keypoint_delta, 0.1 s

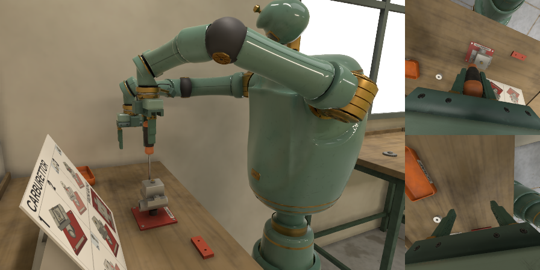R -254 287 1007, -1 100 0, 90 1 43, 80. L -154 206 799, 0 100 -1, 53 -1 -85, 29. Base. Camera 444, 1 23 97, 100 -3 0

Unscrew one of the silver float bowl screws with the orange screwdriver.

R499501500 L499497499485499525516499476 B500500500
